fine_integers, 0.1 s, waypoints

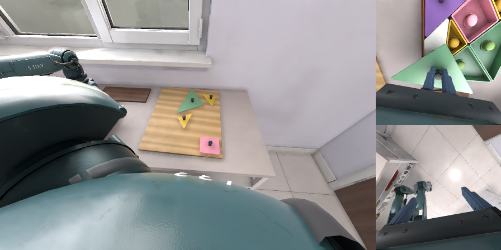R 287 -385 310, 0 0 -100, 0 -100 0, 110. L 180 678 103, 0 0 -100, -34 94 0, 17. Base. Head 40 50. Camera 88 50 525, 49 41 -77, 64 -77 0
28741,-38511,30982,-31412,0,-6,11000,18031,67764,10252,5349,-30952,-10,1663,0,0,0,6972,8724

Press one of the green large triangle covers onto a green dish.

28741,-38517,30959,-31415,1,1,11000,15587,72239,10252,5905,-30880,-93,42,25,-35,0,6852,8707
